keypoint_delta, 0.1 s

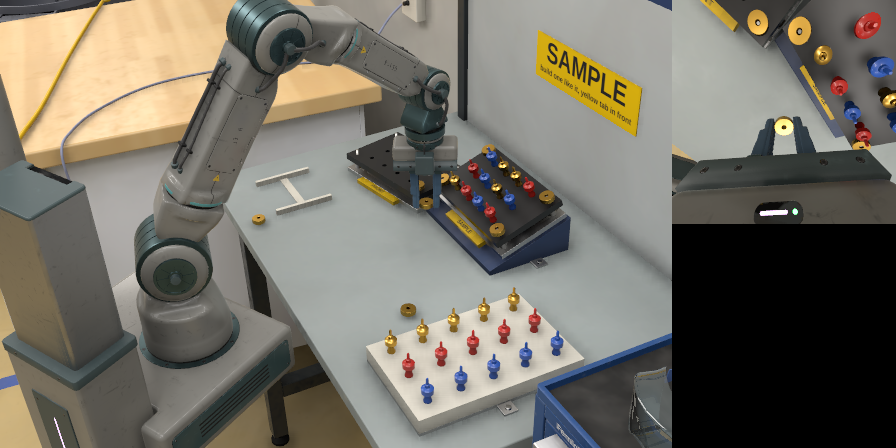R 99 881 1391, 0 100 -1, 99 0 -12, 25. Base. Camera 1782, -4 55 83, 100 7 0

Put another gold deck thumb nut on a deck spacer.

R501491548525500491475500510 B500500500
